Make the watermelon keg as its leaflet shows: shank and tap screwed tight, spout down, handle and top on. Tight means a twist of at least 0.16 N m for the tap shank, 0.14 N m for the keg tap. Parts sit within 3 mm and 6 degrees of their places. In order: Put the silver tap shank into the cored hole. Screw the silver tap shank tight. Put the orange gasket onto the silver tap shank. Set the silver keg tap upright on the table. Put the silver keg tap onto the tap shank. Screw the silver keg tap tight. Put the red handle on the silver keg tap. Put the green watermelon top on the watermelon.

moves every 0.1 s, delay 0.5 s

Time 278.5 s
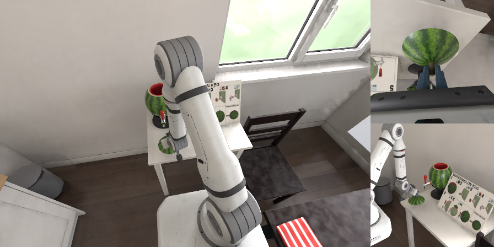C550 R479676376470578556412500453012e502536334 E490550

R500456499
R500457499
R500457500
R500457501
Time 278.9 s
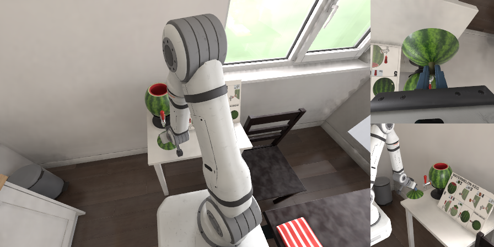C550 R480659375471578556412500453012e511522317 E490550

R498457505
R497460510
R496470513
R496479514
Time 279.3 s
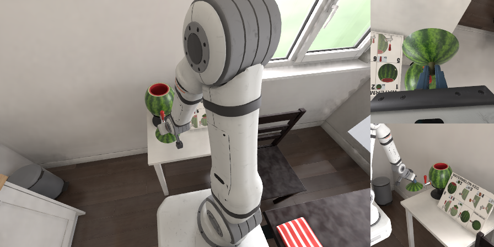C550 R480643375471578556412500453012e518515304 E490550

R496483513
R496483516501501500500
R494484523501502500500
R491488532
